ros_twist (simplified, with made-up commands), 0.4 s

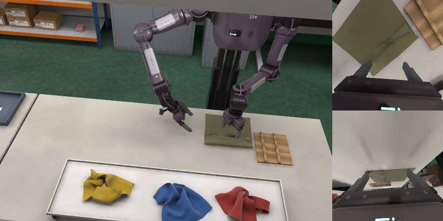R 372 -215 861, 0 67 -75, -100 -1 0, 110. L 443 -4 897, 0 0 -100, 75 66 0, 88. Base. Camera 1524 -283 2130, -69 -4 -72, -9 100 3

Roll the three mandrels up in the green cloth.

right_twist: {linear: {x: 0.000, y: 0.000, z: 0.000}, angular: {x: 0.00, y: 0.00, z: 0.00}}
right_gripper: {position: 0.110}
left_twist: {linear: {x: 0.013, y: -0.015, z: -0.019}, angular: {x: 0.00, y: -0.01, z: 0.64}}
left_gripper: {position: 0.088}
cmd_vel: {linear: {x: 0.000, y: 0.000}, angular: {z: 0.000}}
